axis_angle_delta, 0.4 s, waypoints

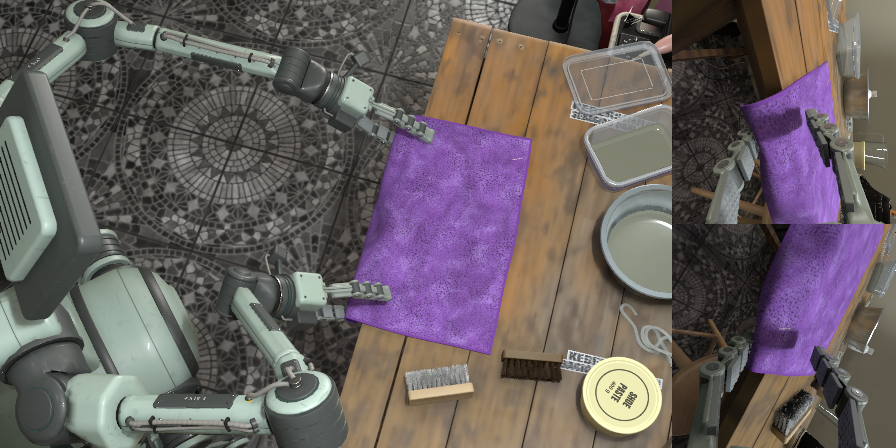R 536 -205 725, 75 -23 -62, 59 -19 79, 71. L 757 22 708, 61 -61 -50, 35 -36 87, 55. Camera 239 -698 2329, 18 36 -91, 88 -48 -1

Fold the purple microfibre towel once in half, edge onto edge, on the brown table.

right position: -2.9 1.1 1.4; rotation: -0.86 0.10 -0.50 0.1; gripper: 0.2
left position: -2.0 1.9 1.0; rotation: -0.25 0.96 0.15 0.4; gripper: 0.0
